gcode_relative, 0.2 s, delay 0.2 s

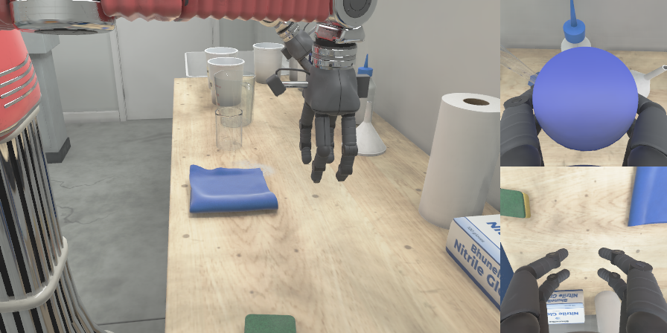R 643 -359 1071, 0 0 -100, 3 100 0, 45, tips 19 -30 147, 18 30 147, -18 30 147, -18 -31 147. L 826 240 1049, 64 0 -77, 0 -100 0, 82, tips 19 50 147, 18 -48 147, -18 -50 147, -18 52 146. Camera 443 -933 1353, 14 89 -44, 99 -15 1

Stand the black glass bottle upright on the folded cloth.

T2 G91 G1 X-22.5 Y-28.8 Z0.8 A0.0 B0.5 C-2.8 S67.1
